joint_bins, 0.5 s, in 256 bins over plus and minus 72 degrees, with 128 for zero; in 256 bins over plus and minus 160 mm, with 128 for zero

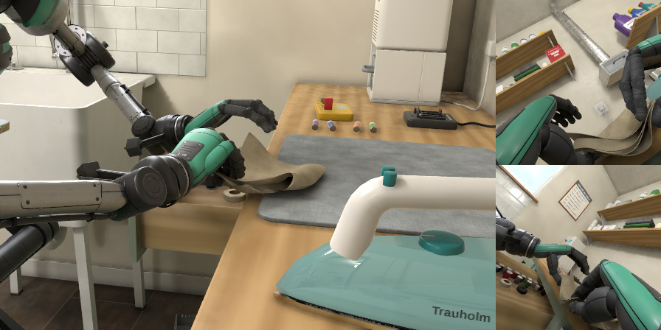R joints 58 45 -84 104 -153 -16 -151, 452 68 199, 27 74 -61, 21 58 79, 0, tips 13 35 125, 17 50 125, 4 50 126, -13 48 122, -27 48 110. L joints 9 59 -44 119 92 44 -50, 499 165 222, 88 -25 -39, -38 10 -92, 57, tips 15 -11 124, 21 -83 125, 4 -83 125, -13 -84 122, -28 -86 109. Torso joints 245. Camera 607 -720 471, -13 94 -31, 99 15 3

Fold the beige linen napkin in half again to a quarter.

123 126 129 119 127 109 126 0 128 128 128 128 128 128 128 128 128 128 128 128 128 128 128 128 128 128 128 128 128 128 152 128 128 128 128 128 128 128 128 128 128 128 128 128 128 128 128
